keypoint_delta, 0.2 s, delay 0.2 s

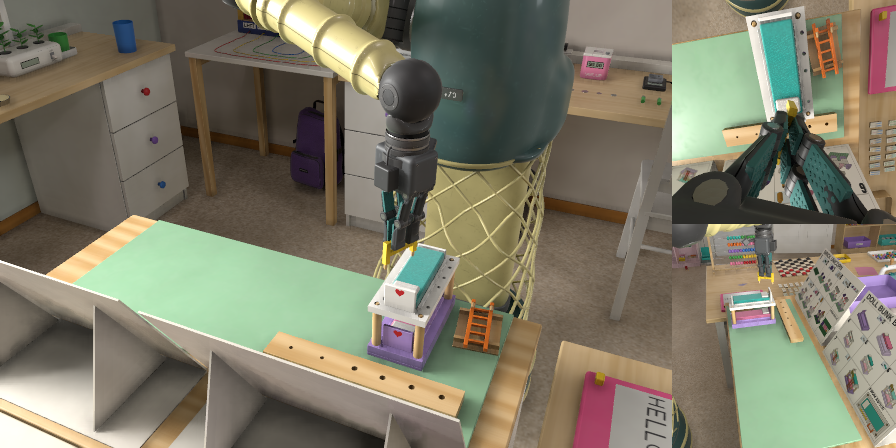R 99 522 823, -1 100 -1, 63 0 -78, 5. Camera 774, 0 52 85, 100 1 0

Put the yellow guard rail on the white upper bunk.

R558533508499501491503501512
